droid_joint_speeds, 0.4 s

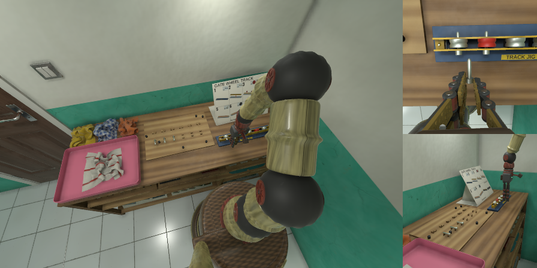R joints 20 5 44 108 2 23 -23, 429 -138 84, 1 1 -100, 2 -100 -1, 13. Torso joints 255. Base. Camera 42 173 932, 50 -13 -85, -25 -97 0

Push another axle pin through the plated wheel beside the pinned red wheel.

[0.31, 0.15, -0.01, -0.17, 0.01, 0.03, -0.32, 0.94, 0.000, 0.000, 0.000, 0.000]
